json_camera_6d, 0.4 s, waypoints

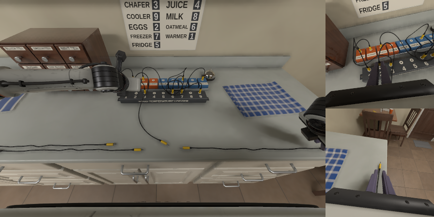R 578 128 416, 70 46 54, -1 77 -64, 17. L -139 -102 567, 5 -9 99, 100 6 -5, 8. Base. Head 0 50. Camera 450, 0 -64 -77
{"right": {"position": [0.578, 0.128, 0.416], "rotation": [0.711, -0.447, -0.543, -0.007, 0.767, -0.641], "gripper": 0.017}, "left": {"position": [-0.139, -0.102, 0.567], "rotation": [0.059, -0.994, -0.088, 0.997, 0.063, -0.048], "gripper": 0.008}, "base": [0.000, 0.000, 0.000], "head": [-0.001, 0.873]}

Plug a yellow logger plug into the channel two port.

{"right": {"position": [0.579, 0.127, 0.416], "rotation": [0.712, -0.445, -0.543, -0.008, 0.769, -0.640], "gripper": 0.017}, "left": {"position": [-0.141, -0.100, 0.569], "rotation": [0.059, -0.994, -0.088, 0.997, 0.063, -0.046], "gripper": 0.000}, "base": [0.000, 0.000, 0.000], "head": [-0.001, 0.872]}
